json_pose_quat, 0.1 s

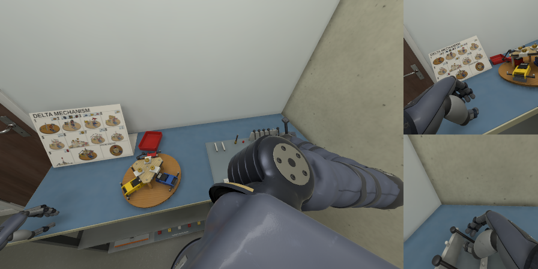R 25 -812 68, 48 -52 -70, -74 -68 0, 17, tips 15 31 125, 24 62 126, 7 63 125, -10 40 66, -22 40 59. L 613 143 101, -1 -47 -88, -68 65 -34, 20, tips 15 -30 124, 21 -64 126, 4 -64 125, -12 -65 122, -27 -67 110. Base. Head -55 46. Camera 96 -67 665, 40 -57 -72, -82 -57 0
{"right": {"position": [0.025, -0.812, 0.068], "rotation": [0.156, 0.845, -0.370, 0.353], "gripper": 0.017, "thumb": [0.015, 0.031, 0.125], "index": [0.024, 0.062, 0.126], "middle": [0.007, 0.063, 0.125], "ring": [-0.010, 0.040, 0.066], "little": [-0.022, 0.040, 0.059]}, "left": {"position": [0.613, 0.143, 0.101], "rotation": [0.090, 0.352, -0.904, 0.224], "gripper": 0.020, "thumb": [0.015, -0.030, 0.124], "index": [0.021, -0.064, 0.126], "middle": [0.004, -0.064, 0.125], "ring": [-0.012, -0.065, 0.122], "little": [-0.027, -0.067, 0.110]}, "base": [0.000, 0.000, 0.000], "head": [-0.968, 0.798]}

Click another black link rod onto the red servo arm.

{"right": {"position": [0.024, -0.811, 0.065], "rotation": [0.156, 0.845, -0.370, 0.352], "index": [0.024, 0.063, 0.126], "little": [-0.021, 0.040, 0.059]}, "left": {"gripper": 0.019, "little": [-0.027, -0.068, 0.110]}}
